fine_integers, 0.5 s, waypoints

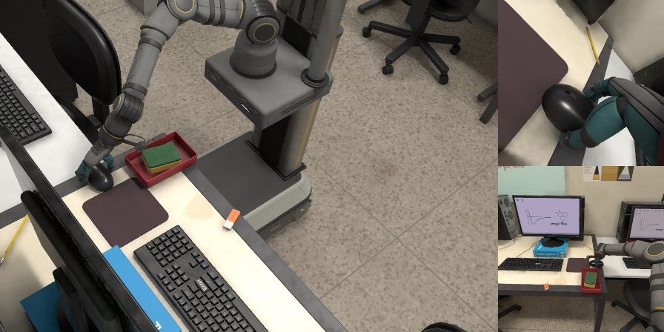R 649 67 12, 0 0 -100, 100 -6 0, 56, tips 12 8 105, 18 76 106, 4 78 105. Camera 1035 928 1218, -48 -42 -77, -76 64 12
64930,6672,1207,-22822,-21563,-27,5639,1241,808,10459,1786,7630,10554,379,7784,10509

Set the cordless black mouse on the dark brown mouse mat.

64858,11604,3252,-22814,-21549,-11,4163,1445,3664,9931,1759,5632,10452,382,6799,10490
